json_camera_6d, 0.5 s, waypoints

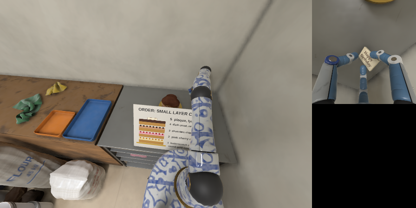R 335 -70 948, 0 60 80, 0 -80 60, 35, tips 0 -24 145, 23 11 146, -24 11 145. Base. Camera 753, 0 -63 -77
{"arm": {"position": [0.335, -0.070, 0.948], "rotation": [-1.000, -0.002, 0.000, 0.002, -0.799, 0.602], "gripper": 0.035, "thumb": [0.000, -0.024, 0.145], "index": [0.023, 0.011, 0.146], "middle": [-0.024, 0.011, 0.145]}, "base": [0.000, 0.000, 0.000]}

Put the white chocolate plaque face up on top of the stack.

{"arm": {"position": [0.252, -0.092, 0.867], "rotation": [-1.000, -0.002, 0.000, 0.002, -0.798, 0.602], "gripper": 0.020, "thumb": [0.000, -0.024, 0.145], "index": [0.017, 0.010, 0.144], "middle": [-0.018, 0.011, 0.144]}, "base": [0.000, 0.000, 0.000]}
